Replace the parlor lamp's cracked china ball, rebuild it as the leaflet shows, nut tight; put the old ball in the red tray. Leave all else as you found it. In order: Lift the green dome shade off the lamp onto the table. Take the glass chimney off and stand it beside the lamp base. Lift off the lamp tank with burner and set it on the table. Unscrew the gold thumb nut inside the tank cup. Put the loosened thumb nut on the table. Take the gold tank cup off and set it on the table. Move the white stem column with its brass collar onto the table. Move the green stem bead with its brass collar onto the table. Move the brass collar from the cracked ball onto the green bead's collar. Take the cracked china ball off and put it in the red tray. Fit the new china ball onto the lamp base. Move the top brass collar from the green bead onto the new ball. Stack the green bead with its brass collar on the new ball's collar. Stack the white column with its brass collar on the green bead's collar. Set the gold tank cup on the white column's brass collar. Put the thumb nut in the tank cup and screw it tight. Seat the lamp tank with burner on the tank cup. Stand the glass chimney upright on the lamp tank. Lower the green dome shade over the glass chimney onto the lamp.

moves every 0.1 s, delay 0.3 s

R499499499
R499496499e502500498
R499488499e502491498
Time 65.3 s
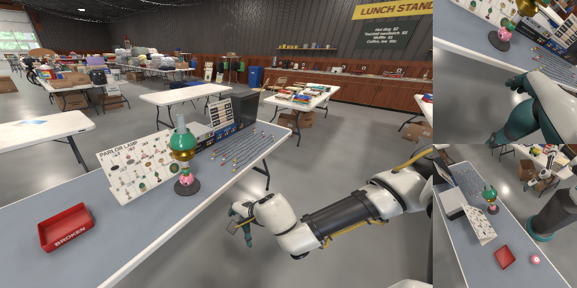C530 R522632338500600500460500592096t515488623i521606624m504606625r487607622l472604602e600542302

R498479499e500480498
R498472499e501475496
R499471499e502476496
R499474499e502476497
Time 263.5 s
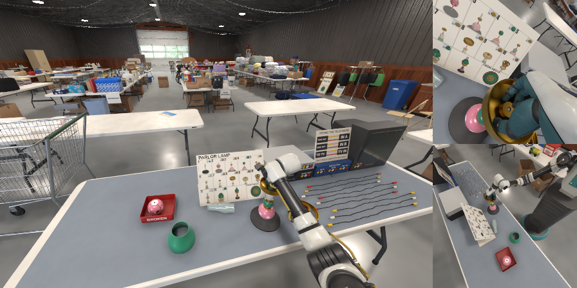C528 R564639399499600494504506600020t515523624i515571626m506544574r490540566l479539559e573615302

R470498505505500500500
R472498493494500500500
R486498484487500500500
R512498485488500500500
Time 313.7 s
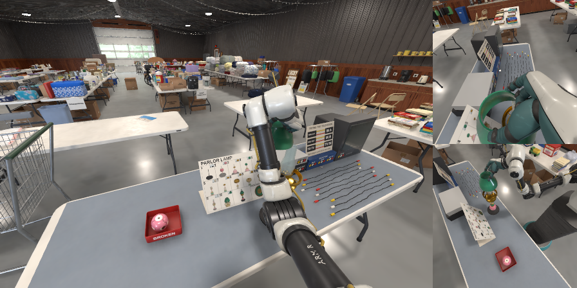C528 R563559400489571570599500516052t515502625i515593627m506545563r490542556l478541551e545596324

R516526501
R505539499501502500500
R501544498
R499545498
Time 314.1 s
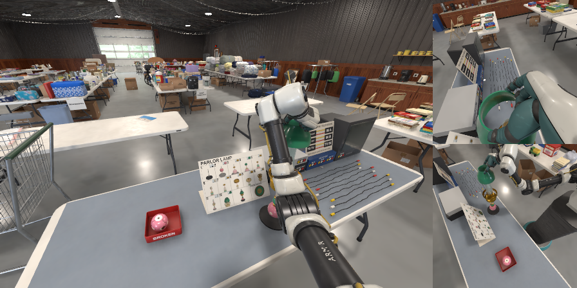C528 R579561402502571570600500497052t515502625i515593627m506545563r490542556l478541551e552592324

R499546498
R499546498
R499545498
R499540498
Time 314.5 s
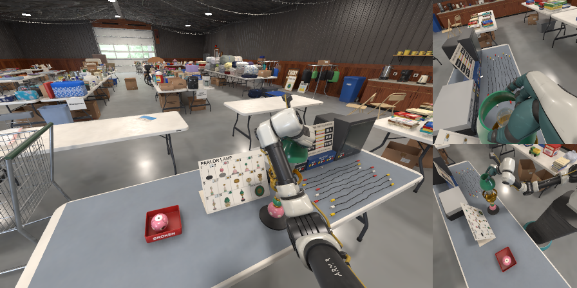C528 R580579403503570571600500496052t515502625i515593627m506545563r490542556l478541551e559604317

R499532498t503521500i501479500r500501499
R499520498
R499508498
hold
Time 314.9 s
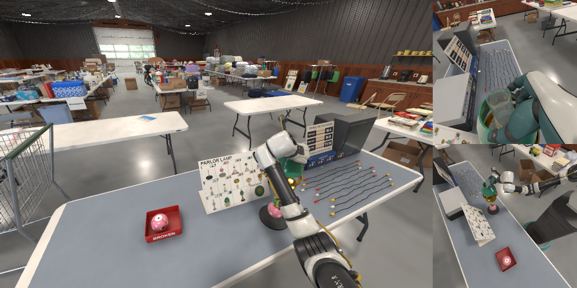C528 R580597402503570571600500496052t515502625i515592627m506545563r490542556l478541551e564613308

hold
hold
hold
hold
R500497498t501522500
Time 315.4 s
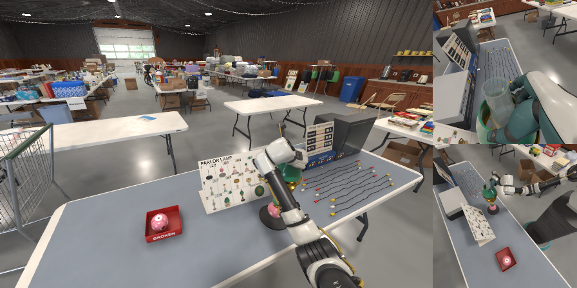C528 R580601402503571571600500496052t516501625i514592626m506545563r490543556l478541551e565615306

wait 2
R499497498
hold
R499497497
R499498495503500500500t500522500
R499500493505500500500
R499501494
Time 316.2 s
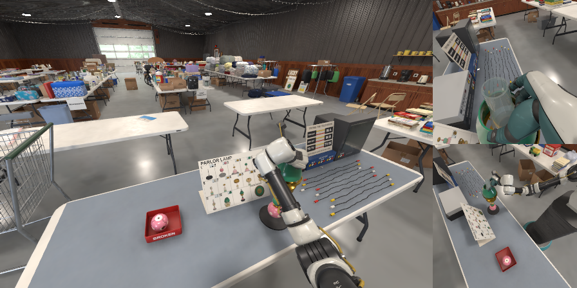C528 R580601402503571571600500496052t516501625i514592626m506545563r490543556l478541551e565615306

R499502496502500500500
R499503498
R499504499
R499504499
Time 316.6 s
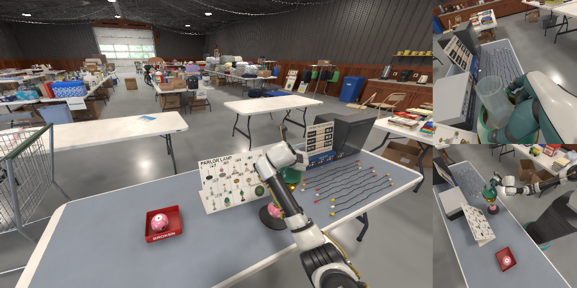C528 R580602401503568574600500496052t514501625i514592626m506545563r490543556l478541551e567617303

R499504498
R499504498
R500497499500500500500
hold
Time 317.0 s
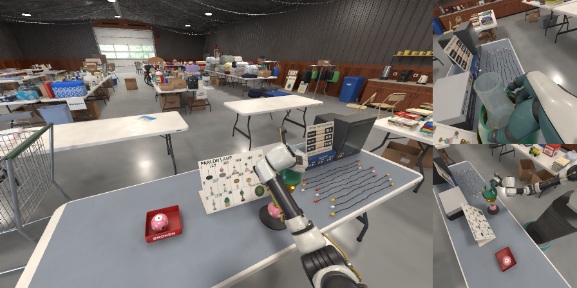C528 R580603401503567574600500496052t515501625i515592626m506545563r490543556l478541551e568618302

hold
hold
hold
hold
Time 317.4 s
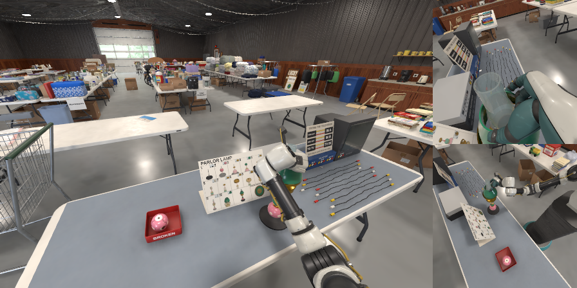C528 R580603401503567574600500496052t515501625i515592626m506545563r490543556l478541551e568618302

R499493498
R499489498
R499489498
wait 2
R499496499
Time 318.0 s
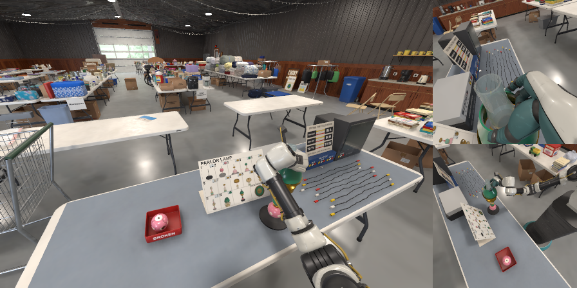C528 R580602401503567574600500496052t514501625i514592626m506545563r490543556l478541551e568617302

hold
hold
hold
R499499499502500501500
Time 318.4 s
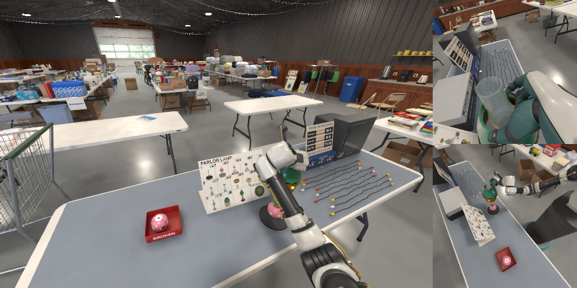C528 R580601401503567574600500496052t514501625i514592626m506545563r490543556l478541551e568617303

R499500499
R500502499
R500503499
R499504498
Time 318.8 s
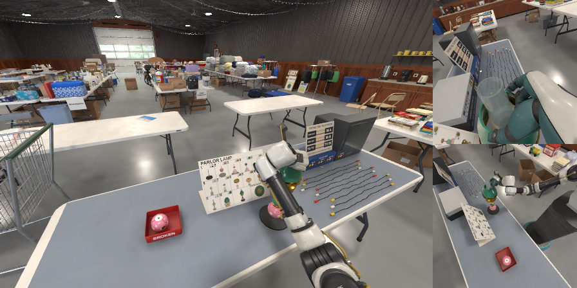C528 R580601401502566575600501496052t514501625i514592626m506545563r490543556l478541551e568617303

R499504498
R499504498
R499503498
hold
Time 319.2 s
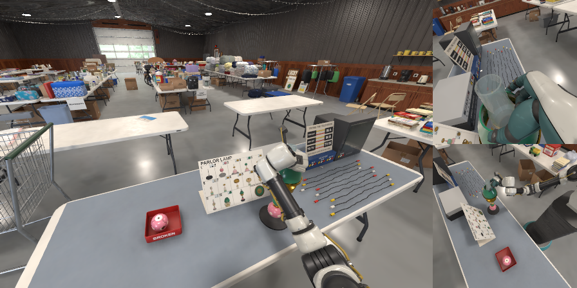C528 R580603401502566575600501496052t514501625i514592626m506545563r490543556l478541551e568618302

hold
Rt501513501i501488501
R499498498t500502500i500498500
R499498497t500498500i500502500
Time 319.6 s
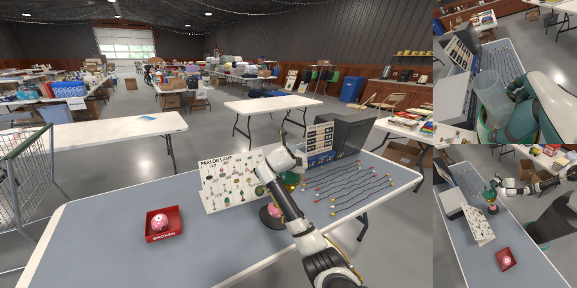C528 R580605401502566575600501496052t515501625i515592626m506545563r490543556l478541551e568618301

R499497496t500496500i500503500
R499493491t500493499i500506499m500500502r500499501l500499501
R499489484t500493499i500507499m500499506r500497503l500499504
R499484474t500494499m500498507r500498506l500499503
R498480466i500503499m500499507r500499504l501499506
R498479462m500500505r500500503
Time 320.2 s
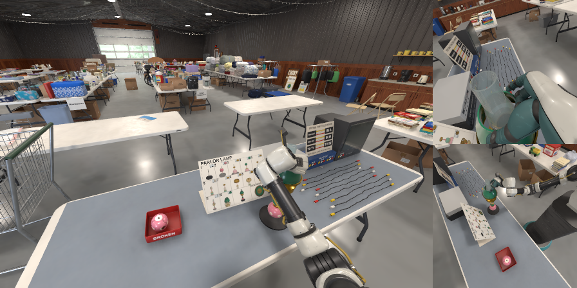C528 R580604399502566575600501496061t515495625i515598626m506545564r490542557l478541552e569618300

R498482462500500500500t500499500m500501504r500500502l501499504
R498488468r500500502
R498493477r500500502
R498497488r500500502
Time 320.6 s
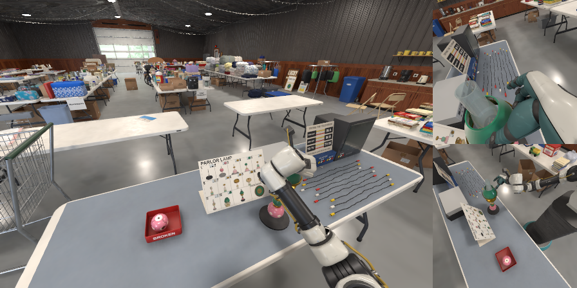C528 R580598388502565576600501496067t515491624i515602625m506543572r490540562l479539558e578617296

Rr500500502
hold
R498498500
hold
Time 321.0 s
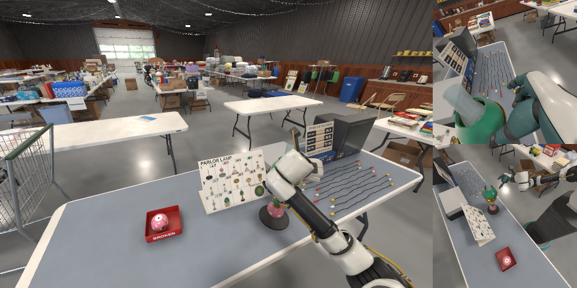C528 R579595379502565576600501496068t515490624i515603624m506544574r490540564l479539559e589612291

hold
hold
hold
hold
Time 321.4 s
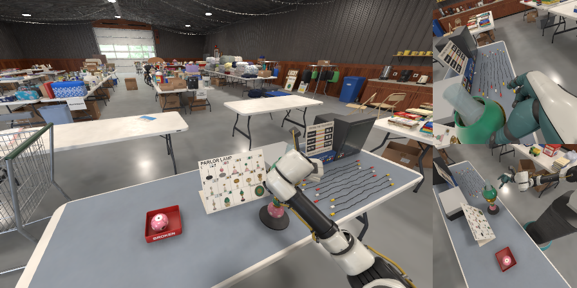C528 R579595379502565576600501496068t515490624i515603624m506544574r490540566l479539559e589612291

hold
hold
hold
hold
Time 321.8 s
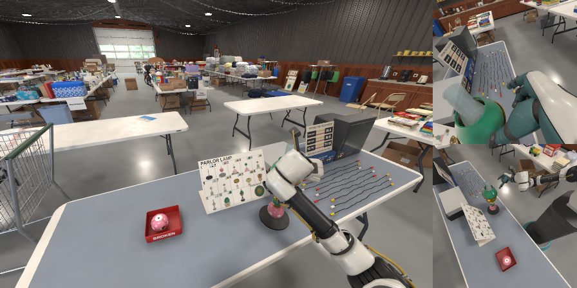C528 R579595379502565576600501496068t515490624i515603624m506544574r490540566l479539559e589612291

hold
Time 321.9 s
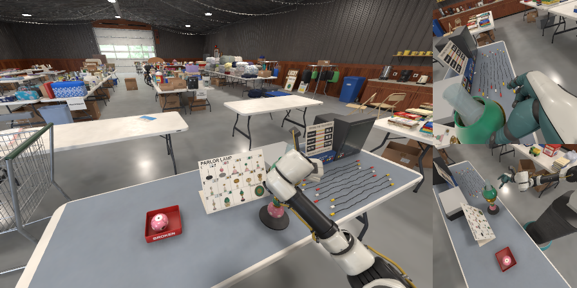C528 R579595379502566576600501496068t515490624i515603624m506544574r490540566l479539559e589612291

hold
hold
hold
hold
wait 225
done
